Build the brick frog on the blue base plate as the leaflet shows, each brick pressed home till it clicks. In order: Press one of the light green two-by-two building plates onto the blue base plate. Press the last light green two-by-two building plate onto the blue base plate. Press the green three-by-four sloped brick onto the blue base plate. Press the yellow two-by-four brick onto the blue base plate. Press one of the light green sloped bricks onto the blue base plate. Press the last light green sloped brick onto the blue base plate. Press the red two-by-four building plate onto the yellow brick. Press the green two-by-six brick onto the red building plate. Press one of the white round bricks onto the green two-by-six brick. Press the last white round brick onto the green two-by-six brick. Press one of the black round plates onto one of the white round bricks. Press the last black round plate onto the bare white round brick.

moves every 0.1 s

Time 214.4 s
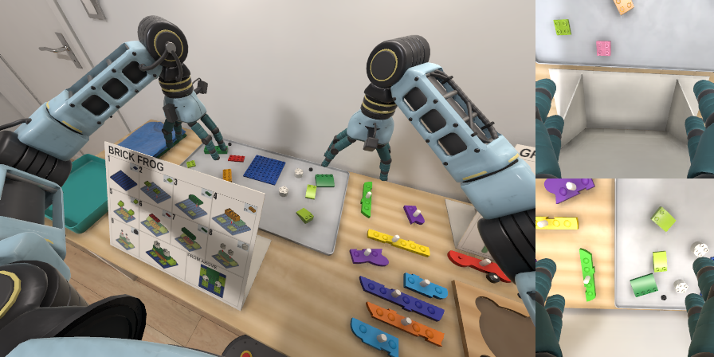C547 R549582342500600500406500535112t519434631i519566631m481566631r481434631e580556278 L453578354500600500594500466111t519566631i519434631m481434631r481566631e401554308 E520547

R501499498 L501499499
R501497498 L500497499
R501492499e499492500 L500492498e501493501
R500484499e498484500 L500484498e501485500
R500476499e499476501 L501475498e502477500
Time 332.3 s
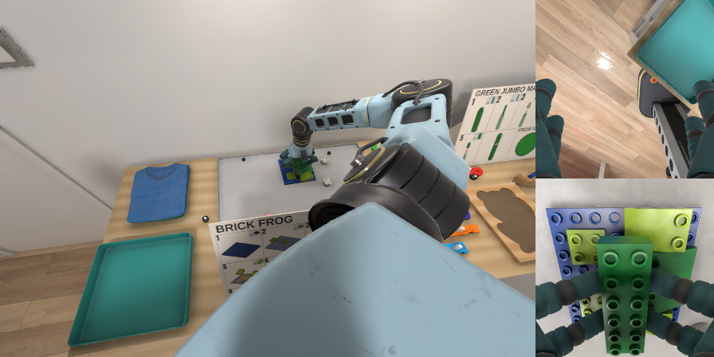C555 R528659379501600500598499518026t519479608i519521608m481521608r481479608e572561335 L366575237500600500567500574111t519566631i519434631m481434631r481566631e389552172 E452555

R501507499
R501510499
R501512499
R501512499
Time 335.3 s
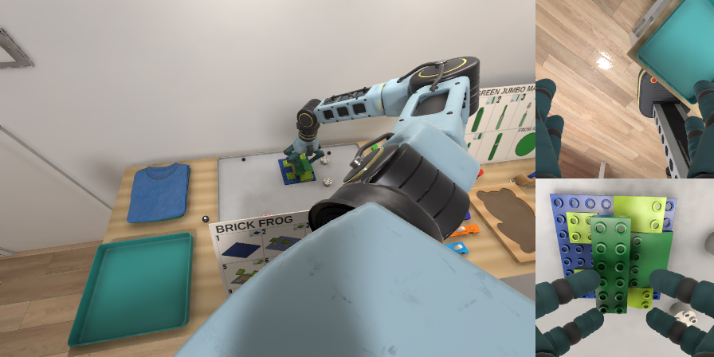C555 R533651377501600501597499524033t519476610i519525609m481525610r481475610e576551334 L366575237500600500567500574111t519566631i519434631m481434631r481566631e389552171 E452555

R545494473499482500500t500502499i500496498m500496498r500504498e512458488
R550498471499479501500t500501500i500499500m500499500r500501500e511460486
R552502470499478501500
R547509472499479501500
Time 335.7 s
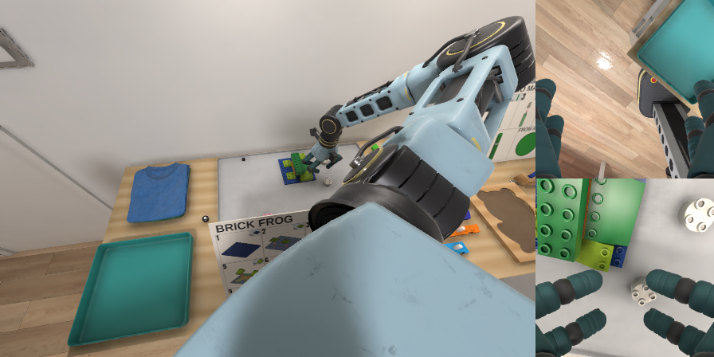C555 R548650368500600501589500545030t519477609i519523609m481523609r481477609e579537330 L366575237500600500567500574111t519566631i519434631m481434631r481566631e389552172 E452555

R537518478499481500500
R524524485500485500500
R513525492
R505520496500496500500
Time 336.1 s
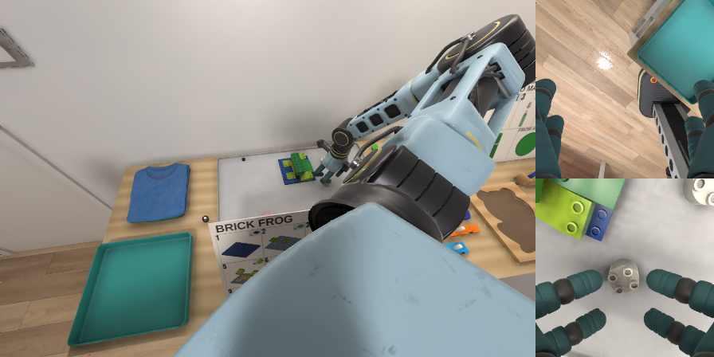C555 R556658363500600500581500559030t519477609i519523609m481523609r481477609e580537329 L366575237500600500567500574111t519566631i519434631m481434631r481566631e389552172 E452555

hold
hold
hold
hold
R500505498
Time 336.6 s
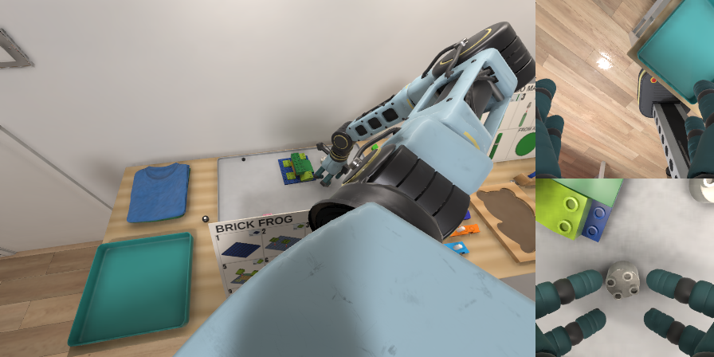C555 R556659363500600500581500559030t519477609i519523609m481523609r481477609e580539330 L366575237500600500567500574111t519566631i519434631m481434631r481566631e389552172 E452555

R500511497
R500515497500501500500
R499516498
R500513499
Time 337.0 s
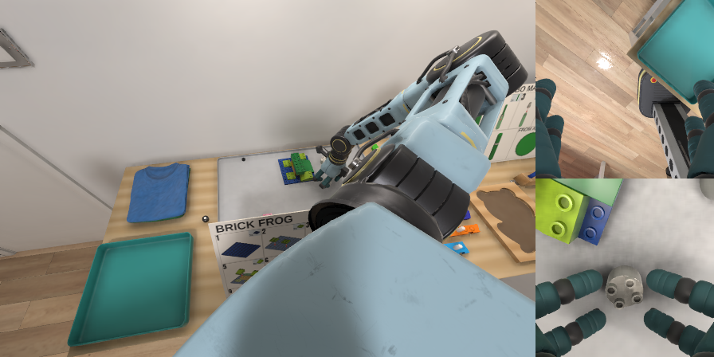C555 R556664363500600500581500559030t519477609i519523609m481523609r481477609e579542331 L366575237500600500567500574111t519566631i519434631m481434631r481566631e389552172 E452555

R500511499
hold
R501503499t500505500i500495500m500495500r500505500
R501501499
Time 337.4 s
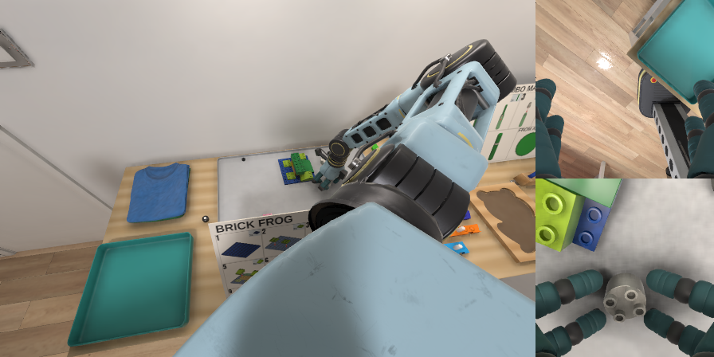C555 R556666362500600500581500559028t519478609i519522609m481522609r481478609e579545332 L366575237500600500567500574111t519566631i519434631m481434631r481566631e389552172 E452555

Rt500505500i500495500m500495500r500505500
Rt500505500i500495500m500495500r500505500
Rt500505500i500495500m500495500r500505500
Rt500505500i500495500m500495500r500505500
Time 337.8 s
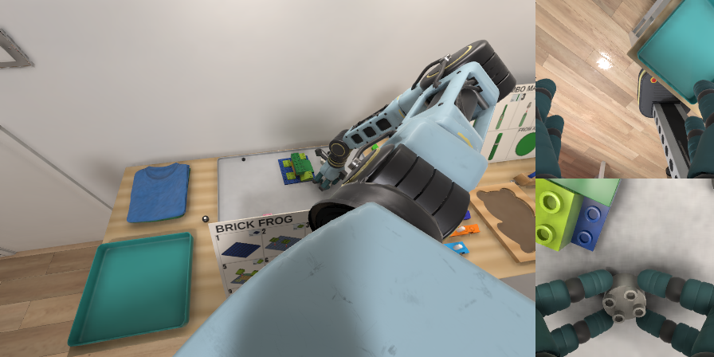C555 R556667362500600500581500559015t519485609i519516609m481516609r481484609e579545332 L366575237500600500567500574111t519566631i519434631m481434631r481566631e389552172 E452555

Rt500505500i500495500m500495500r500505500
Rt500505500i500495500m500495500r500505500
R500498499t500501499i500498499m500498499r500502499
R499493499t500502497i500495496m500495496r500505496
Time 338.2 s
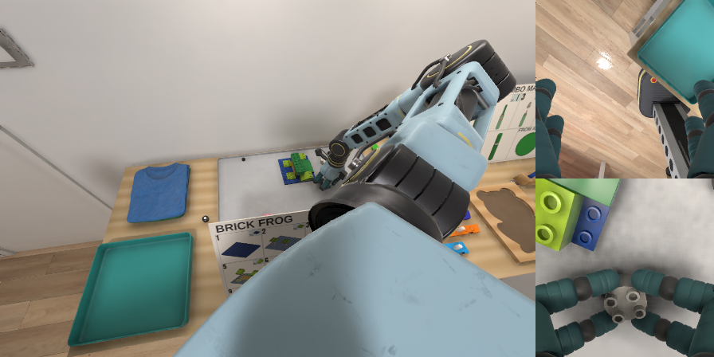C555 R556667362500600500581500559008t519489610i519512610m481513610r481488610e579545332 L366575237500600500567500574111t519566631i519434631m481434631r481566631e389552172 E452555

R499485499500499500500t500505495i500492493m500492493r500508493
R498472500500495500500i500492493m500491492r500508493
R495461501500488500500i500493495m500493495r500507495
R484454506500477500500
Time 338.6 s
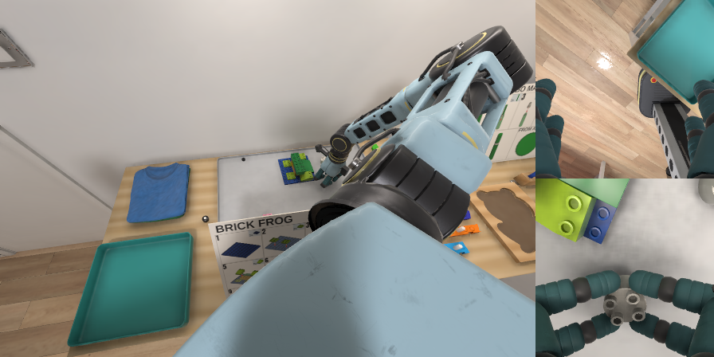C555 R555659363500600500578500562005t519490608i519511608m481511608r481489608e580539330 L366575237500600500567500574111t519566631i519434631m481434631r481566631e389552172 E452555

R469454510500466500500
R454464515500459500500
R444476518499456500500
R444490518499462500500
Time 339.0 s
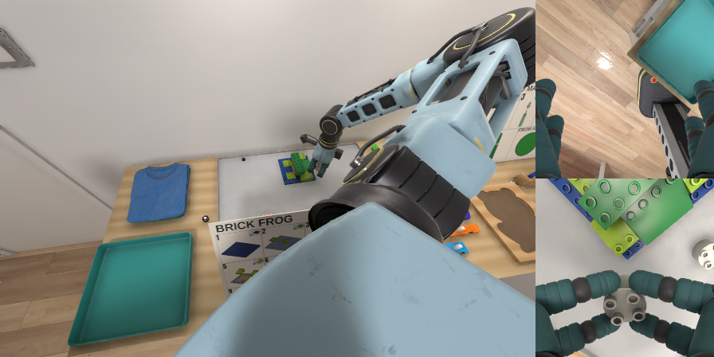C555 R543647367500600500547499588005t519490608i519511608m481511608r481489608e580536330 L366575237500600500567500574111t519566631i519434631m481434631r481566631e389552172 E452555

R450499516500470500500
R466509510500482500500
R481515504
R493513501
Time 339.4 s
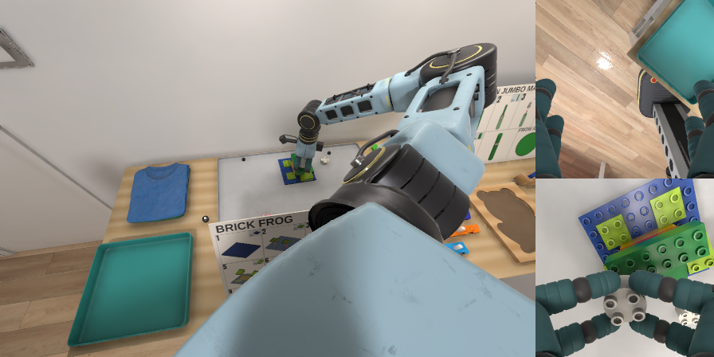C555 R530649371501600500522500598005t519490608i519511608m481511608r481489608e577547333 L366575237500600500567500574111t519566631i519434631m481434631r481566631e389552172 E452555

hold
R500502499
hold
hold
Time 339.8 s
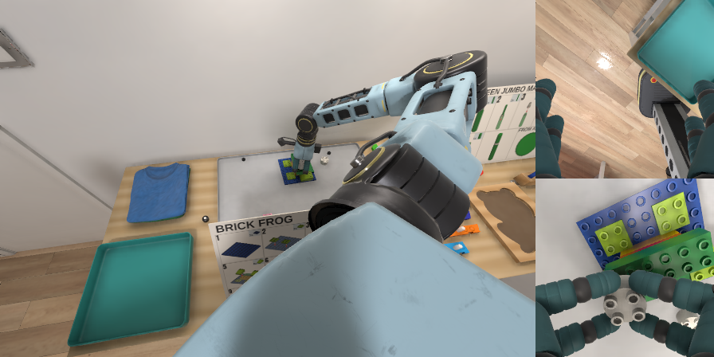C555 R529651372501600500521500598005t519490608i519511608m481511608r481489608e577549334 L366575237500600500567500574111t519566631i519434631m481434631r481566631e389552172 E452555

hold
R501502500500493501500
R500505501500487501500
R500507501500488501500
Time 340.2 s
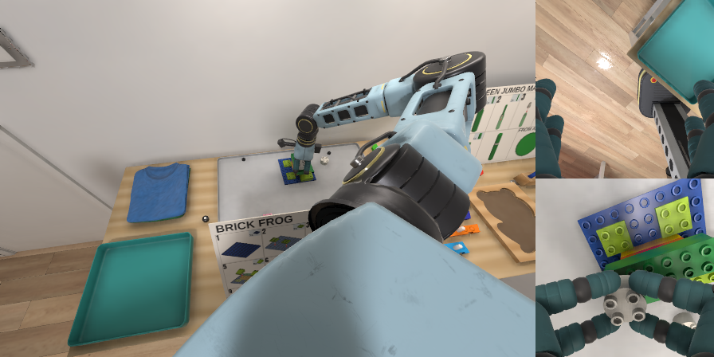C555 R529652372500600500513500599005t519490608i519511608m481511608r481489608e577549334 L366575237500600500567500574111t519566631i519434631m481434631r481566631e389552172 E452555

R500507501
R501505500
R501504500
hold
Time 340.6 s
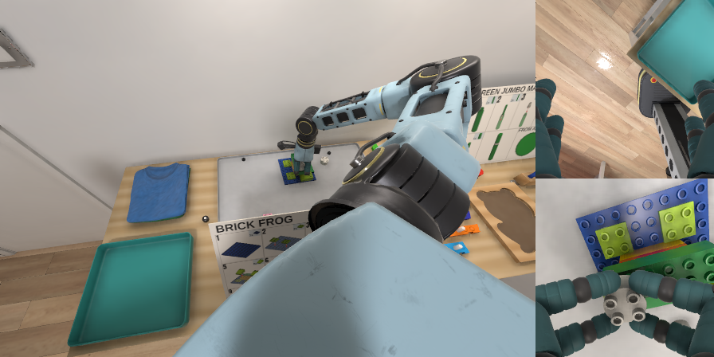C555 R529654372500600500510500600005t519490608i519511608m481511608r481489608e576551334 L366575237500600500567500574111t519566631i519434631m481434631r481566631e389552172 E452555

hold
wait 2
R500504499
R500507499
R500510499
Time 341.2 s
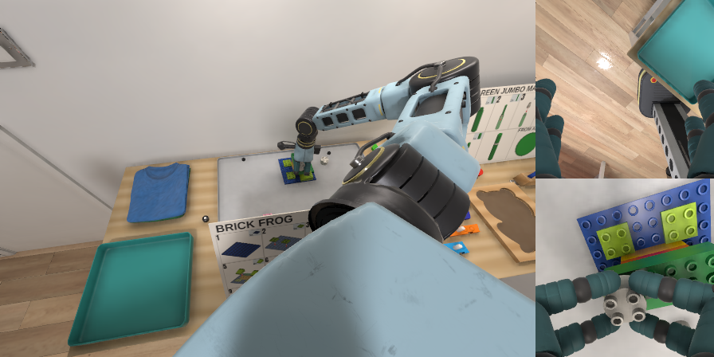C555 R529654373500600500510500600005t519490608i519511607m481511608r481489607e576551334 L366575237500600500567500574111t519566631i519434631m481434631r481566631e389552172 E452555

R500512499500499500500
R500510499
hold
hold
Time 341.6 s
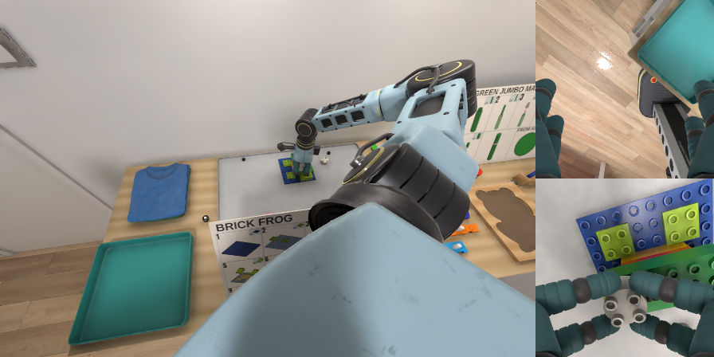C555 R529655373500600500509500600005t519490607i519511607m481511606r481489606e576553335 L366575237500600501567499574111t519566631i519434631m481434631r481566631e389552173 E452555

hold
R501506500
R501503499
R501501499
R501500499t500503498i500495497m500495497r500505497
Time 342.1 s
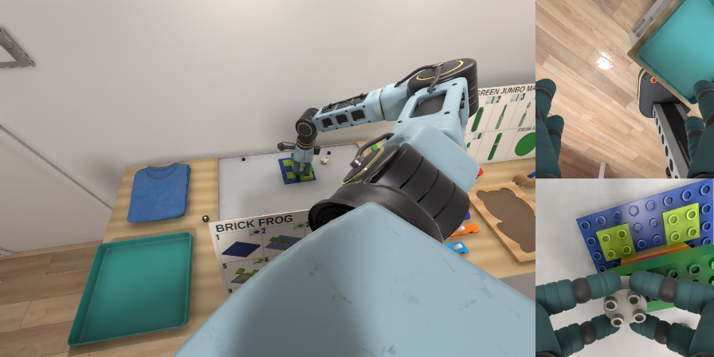C555 R529655372500600500509500600005t519490607i519511607m481511607r481489607e576552334 L366575237500600500567500574111t519566631i519434631m481434631r481566631e389552172 E452555

R501499499t500501499i500498499m500498499r500502499
Rt500499500i500501500m500501500r500499500
Rt500497500i500503500m500503500r500497500
Rt500495500i500505500m500505500r500495500
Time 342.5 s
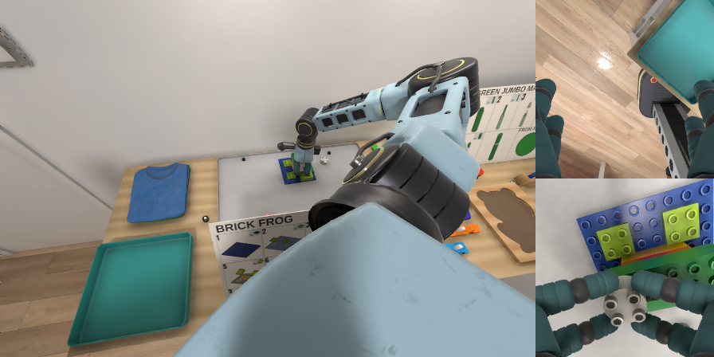C555 R529655372500600500509500600009t519488607i519513607m481513607r481487607e576552334 L366575237500600500567500574111t519566631i519434631m481434631r481566631e389552172 E452555

Rt500488501i500512501m500512501r500488501
Rt500487502i500513502m500513502r500487502
Rt500492502i500508502m500508502r500492502
Rt500498501i500502501m500502501r500498501
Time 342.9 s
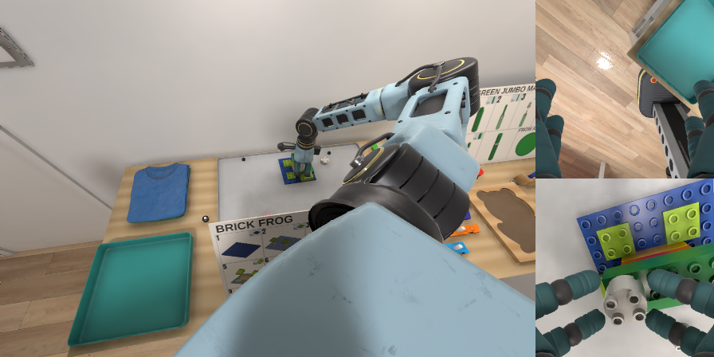C555 R529655372500600500509500600031t519476609i519523609m481524609r481477609e576552334 L366575237500600500567500574111t519566631i519434631m481434631r481566631e389552172 E452555

Rt500501500
R500499500
R500496500t500501500
R500491499
R500486499
R500482500
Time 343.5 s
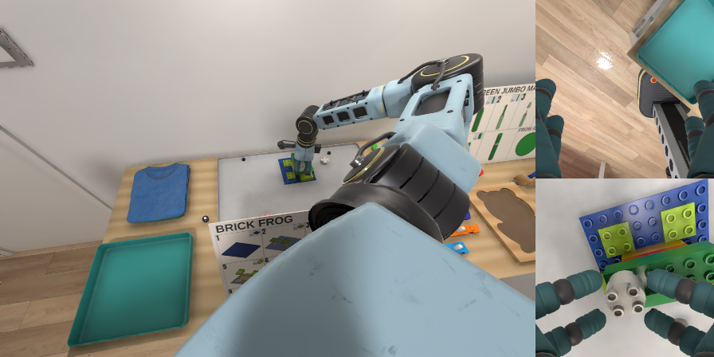C555 R529652372500600500509500600030t519477609i519523609m481523609r481477609e576550334 L366575237500600500567500574111t519566631i519434631m481434631r481566631e389552172 E452555

R503480502
R507479505
R519482511
R532487519500499500500
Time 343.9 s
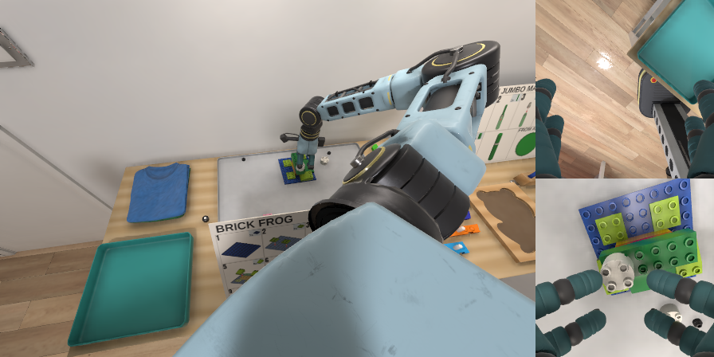C555 R532646375500600500509500600030t519477609i519523609m481523609r481477609e578545333 L366575237500600500567500574111t519566631i519434631m481434631r481566631e389552172 E452555

R544493527500498500500
R551499531500497500500
R552508532500497500500
R549517530500497499500
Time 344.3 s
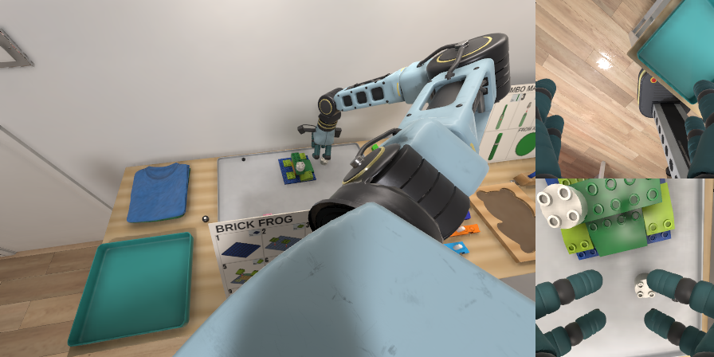C555 R548646385499600499506501600030t519477609i519523609m481523609r481477609e578543332 L366575237500600500567500574111t519566631i519434631m481434631r481566631e389552172 E452555

R538528523501497499500
R527535515501497499500
R515535507
R508528503
